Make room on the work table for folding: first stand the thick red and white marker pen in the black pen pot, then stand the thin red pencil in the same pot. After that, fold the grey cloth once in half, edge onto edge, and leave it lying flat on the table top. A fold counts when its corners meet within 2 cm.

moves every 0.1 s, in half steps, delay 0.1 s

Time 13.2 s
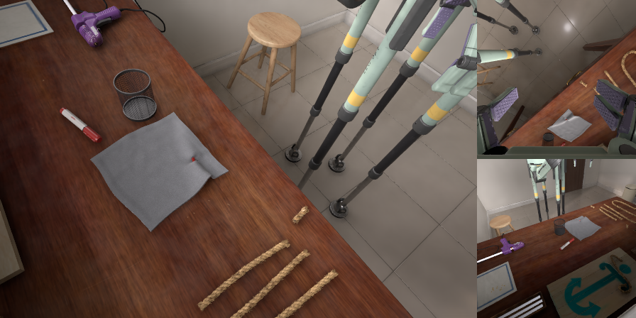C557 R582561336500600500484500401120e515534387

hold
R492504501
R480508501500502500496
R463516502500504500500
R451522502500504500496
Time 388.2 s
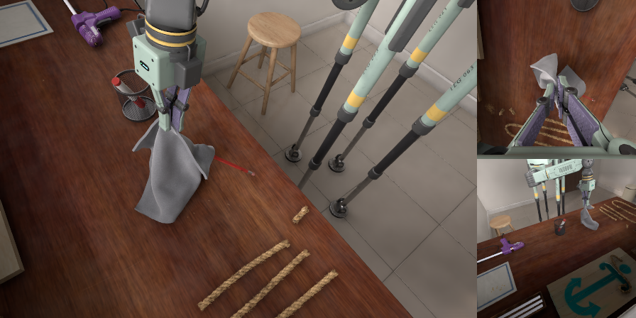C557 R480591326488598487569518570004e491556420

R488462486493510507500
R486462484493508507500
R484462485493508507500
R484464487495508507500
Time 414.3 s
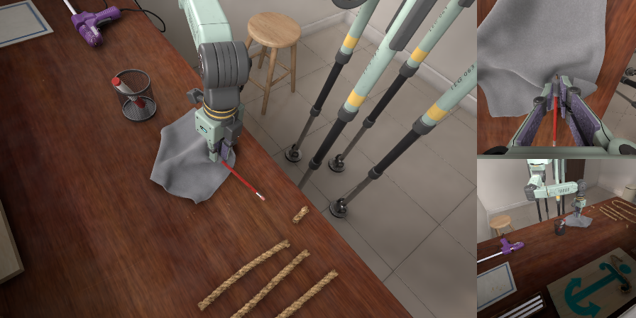C557 R502633338500600500569500572009e487579426

hold
R500522498502500500497
hold
hold
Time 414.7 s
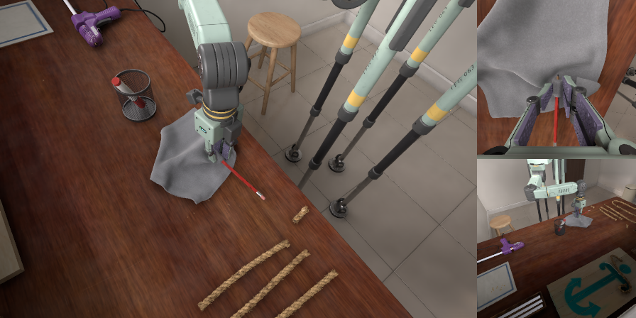C557 R502633337500600499569500572023e487579426

hold
hold
R500520500
R498504500
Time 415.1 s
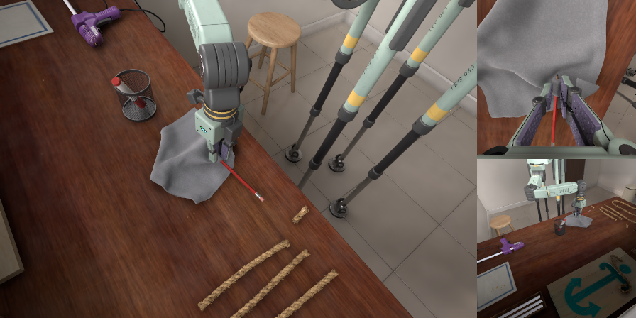C557 R502633337500600500569500572013e487579426

R500506500
R500504500500500500503
R500492500
R500480498500500500508
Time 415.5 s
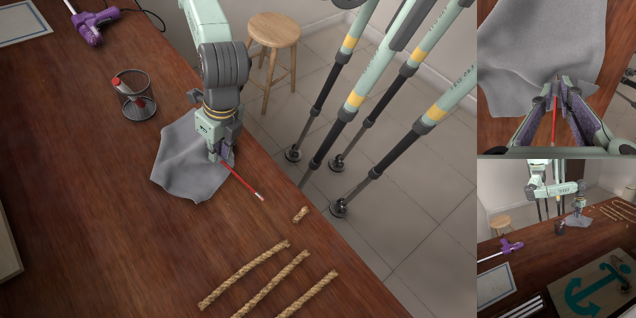C557 R502632337500600500569500572016e487579426

R500468500
R500462500
R500466500
R500476500500494500504
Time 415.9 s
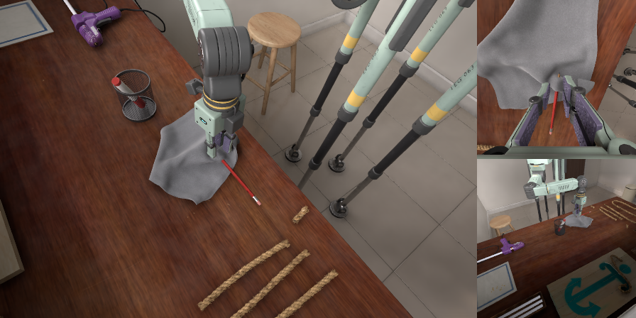C557 R502625337500600500569500572022e487575426

R500488500500480500500
R500498500500460500506
R500502500500442500500
R500502500500424500507
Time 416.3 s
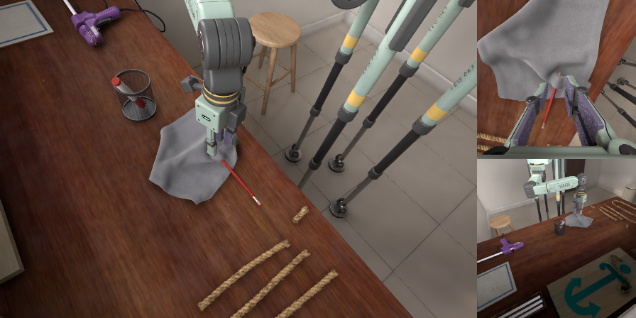C557 R502624337500600500546500589031e487574426

R500500500500410500500e500508498
R500500500500402500506
R500500500500400500500
R500500500500400500506
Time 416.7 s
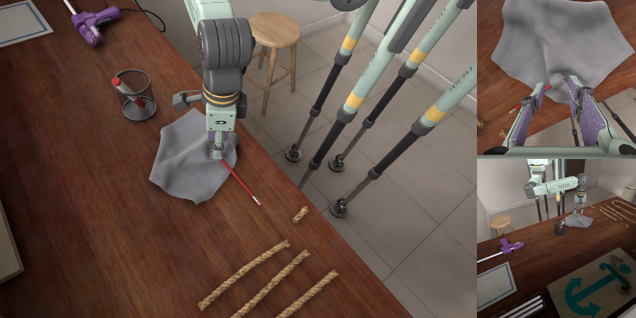C557 R502623338500600500477500597041e487575426

R500502500500398500500
R500502500500400500506
R500500500500400500500e498510498
R500500500500400500500
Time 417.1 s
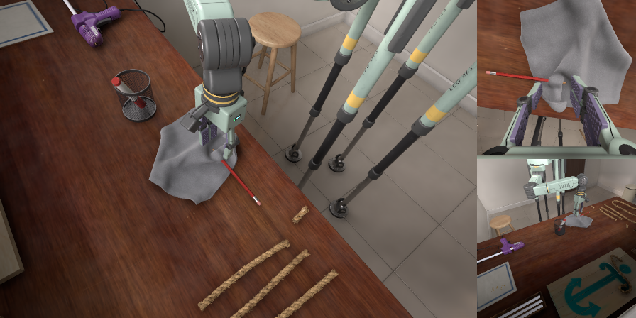C557 R502623338500600500416500554050e487576426

R500502500500400500500
R500502500500400500500
R500498500500398500500
R500498500500400500500e500508500
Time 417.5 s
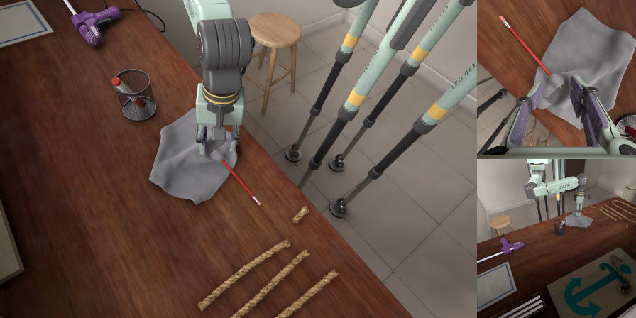C557 R502624337500600500402500481050e487576426

R500500500500398500500
R500502500498398500500
R500498500498398500500
R500500500500398500500
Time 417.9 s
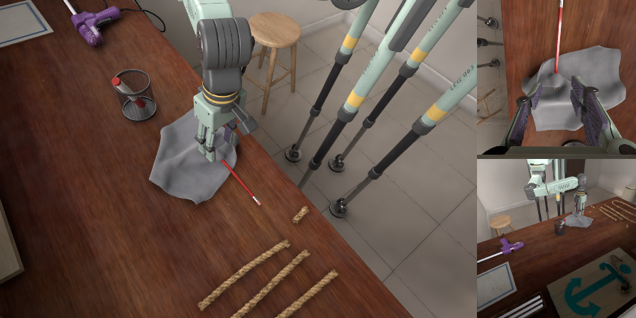C557 R502623337500600500442500419050e487577426

R500500500500398500500
R500500500500398500500e500474502
R500500500500398500500
R500500500500402502500
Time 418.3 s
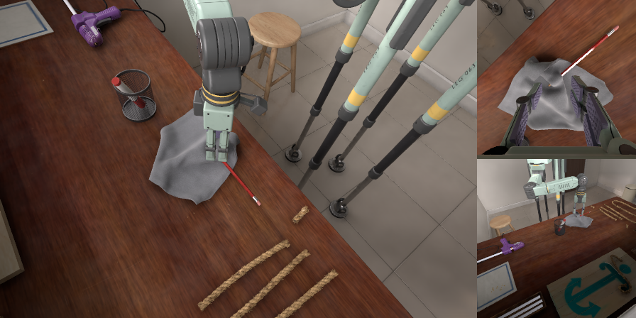C557 R502623337500600500515500401050e487574426

R500504500500414500500
R498500500500430500500
R500498500500448500500
R500500500500468500500
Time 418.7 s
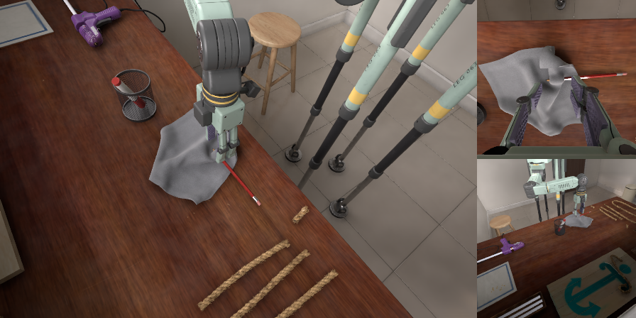C557 R502623337500600500564500423050e487574426

R500500500500486500500
hold
hold
R500502500
R500506502500502500503
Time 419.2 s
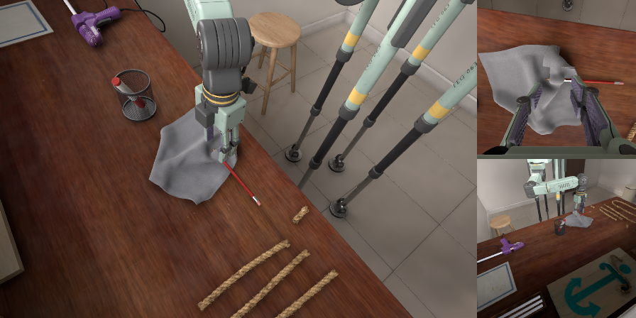C557 R502623337500600500568500427050e487574426

R500508502
R499508504500504500500
R501510504500504500495
R501514504500504500494
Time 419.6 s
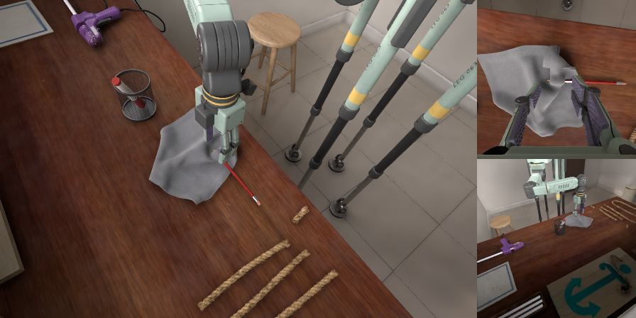C557 R502625338500600500567500425053e487575427

R499514504500504500500
R499512504500504500500
R500510502500504500500
R500510502
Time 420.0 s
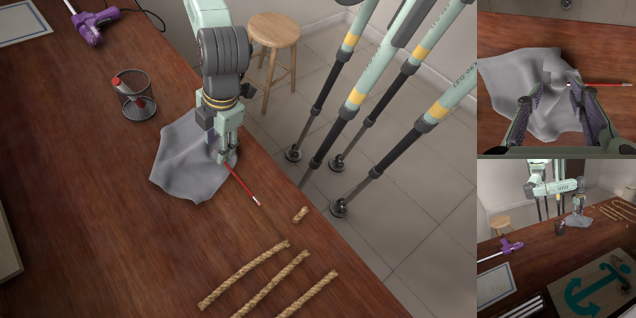C557 R502628339500600500565500424047e487576428

R500508502500502500500
R500506502
R500502500500502500500
hold
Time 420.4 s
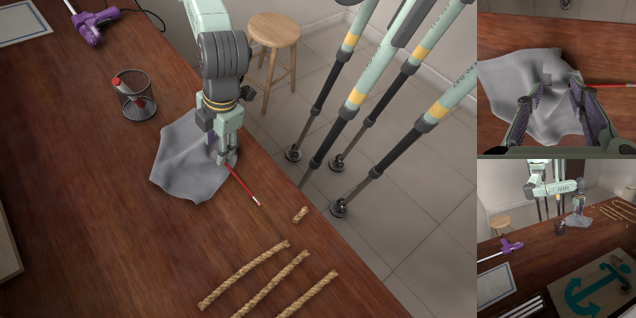C557 R502630339500600500563500423047e487577428

hold
hold
R500502500
R500504500
R500504500
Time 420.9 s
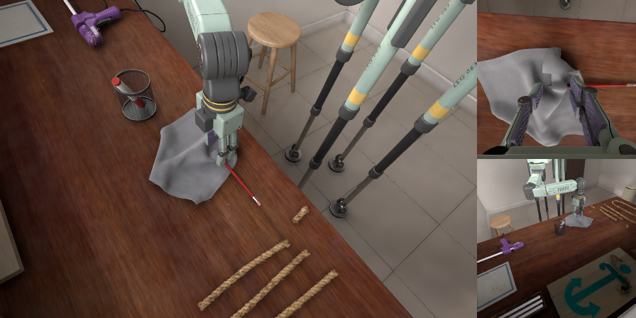C557 R502630339500600500563500422047e487577428

R500504500
R500504500
R500506500
hold
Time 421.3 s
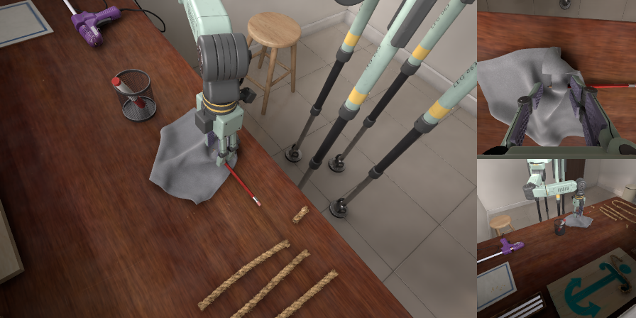C557 R502631339500600500563500422047e487577428

R500504500
R500504500
R500506502
R500506502
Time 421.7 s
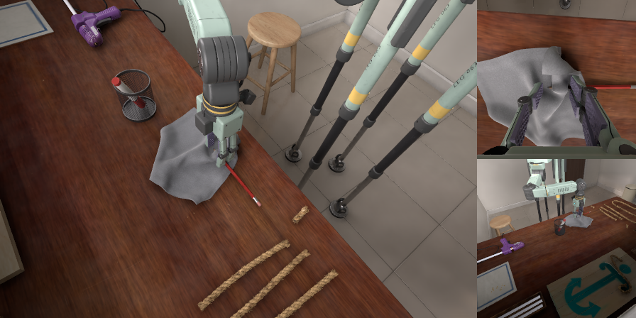C557 R502632339500600500563500422047e487578428

R500504500
R500504498
R500504500
R500504500
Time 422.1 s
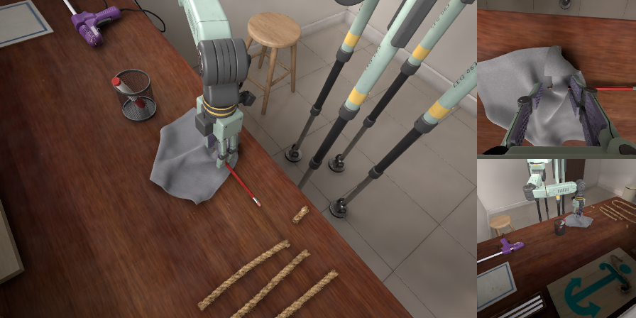C557 R502633339500600500563500422047e487578428

R500504500
R500506500
R500506500
hold
